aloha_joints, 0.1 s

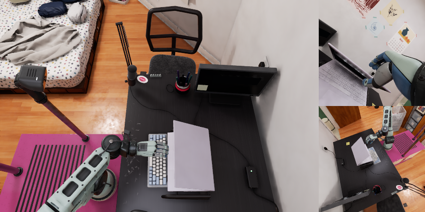R joints -76 -39 -27 141 -103 58 101, 640 27 320, 67 0 -74, 74 0 67, 37, tips 12 14 104, 17 64 105, 4 64 105, -10 65 102, -24 66 92. Camera 666 -220 1196, -4 46 -88, 100 2 -4
[-1.331, -0.680, -0.465, 2.466, -1.798, 1.011, 1.757, 0.46, 0.012, 0.014, 0.104, 0.017, 0.064, 0.105, 0.004, 0.064, 0.105, -0.010, 0.065, 0.102, -0.024, 0.066, 0.092]

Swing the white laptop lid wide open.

[-1.334, -0.665, -0.494, 2.470, -1.844, 0.997, 1.791, 0.44, 0.012, 0.015, 0.104, 0.018, 0.063, 0.105, 0.004, 0.063, 0.105, -0.010, 0.064, 0.102, -0.024, 0.066, 0.092]
